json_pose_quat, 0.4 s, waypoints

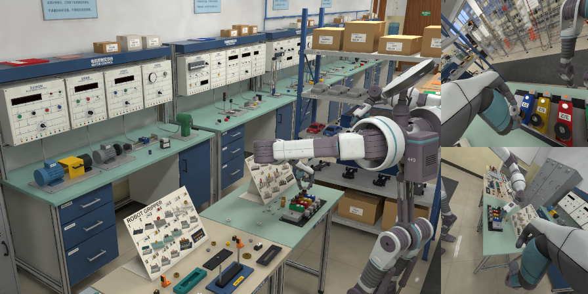R 597 -401 384, 0 0 -100, 17 99 0, 22, tips 24 29 133, 25 88 135, 9 54 92. L 555 67 113, 0 0 -100, 36 93 0, 13, tips 21 -33 152, 24 -79 154, 9 -55 88. Base. Camera -1105 1653 1169, 81 -49 -34, -52 -86 0
{"right": {"position": [0.597, -0.401, 0.384], "rotation": [0.001, 0.085, 0.996, 0.002], "gripper": 0.022, "thumb": [0.024, 0.029, 0.133], "index": [0.025, 0.088, 0.135], "middle": [0.009, 0.054, 0.092]}, "left": {"position": [0.555, 0.067, 0.113], "rotation": [0.001, -0.182, -0.983, -0.002], "gripper": 0.013, "thumb": [0.021, -0.033, 0.152], "index": [0.024, -0.079, 0.154], "middle": [0.009, -0.055, 0.088]}, "base": [0.000, 0.000, 0.000]}

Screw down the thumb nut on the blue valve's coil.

{"right": {"position": [0.598, -0.401, 0.384], "thumb": [0.025, 0.029, 0.133]}, "left": {"position": [0.554, 0.067, 0.113], "gripper": 0.000, "thumb": [0.020, -0.051, 0.149], "index": [0.027, -0.061, 0.150]}}
